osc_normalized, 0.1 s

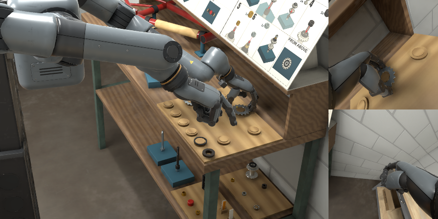R 378 -388 363, 9 -3 -100, 94 -34 9, 0, tips 35 77 95, 30 110 121, 6 40 65, -13 38 60. L 677 136 27, 0 0 -100, -100 0 0, 62, tips 17 -6 124, 27 -85 125, 6 -84 125, -13 -41 59. Base. Camera 53 -1368 1094, 19 81 -56, 97 -22 0

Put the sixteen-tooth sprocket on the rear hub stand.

[0.000, 0.000, 0.000, 0.000, 0.000, 0.000, 1.00, 0.000, 0.000, 0.000, 0.000, 0.000, 0.000, 0.000, 0.000, 0.000, 0.000, 0.000, 0.000, -0.001, 0.002, 0.003, 0.000, 0.000, 0.000, 0.02, 0.000, 0.000, 0.000, 0.000, 0.000, 0.000, 0.000, 0.000, 0.000, 0.000, 0.000, 0.000, 0.000, 0.000, 0.000]
